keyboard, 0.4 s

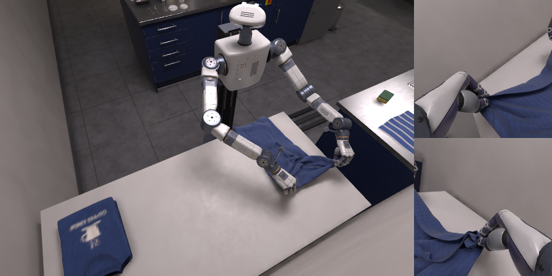R 426 1075 465, 38 92 -13, 61 -35 -71, 0, tips 14 36 126, 20 51 126, 3 51 127, -13 46 122, -28 49 109. L 705 1076 600, -14 92 -38, -17 35 92, 0, tips 16 -39 125, 22 -51 126, 4 -48 126, -12 -47 122, -28 -49 110. Base. Camera 1183, 0 81 59, 100 0 0

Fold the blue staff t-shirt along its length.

R> a9 r51 w1 k2 e4 l1 x1 L> a3 r52 s13 k2 l1
